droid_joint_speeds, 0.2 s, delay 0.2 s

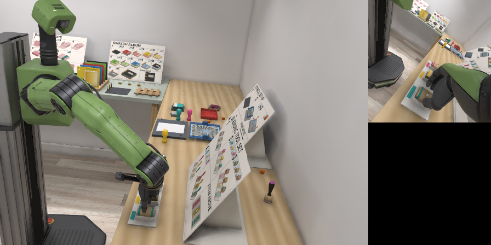R joints -52 128 67 74 57, 460 -438 57, -4 1 -100, 8 100 1, 29, tips 15 25 124, 23 70 125, 6 69 125, -10 41 61. Torso joints 563. Base. Camera 477 -1237 675, 9 92 -39, 99 -6 10

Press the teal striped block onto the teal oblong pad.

[0.00, -0.01, 0.01, -0.01, -0.01, 0.84, -0.004, -0.009, 0.009, 0.003, -0.012, 0.004, 0.000, -0.005, 0.008, 0.000, -0.002, 0.011, 0.000, 0.000, 0.000, 0.00]
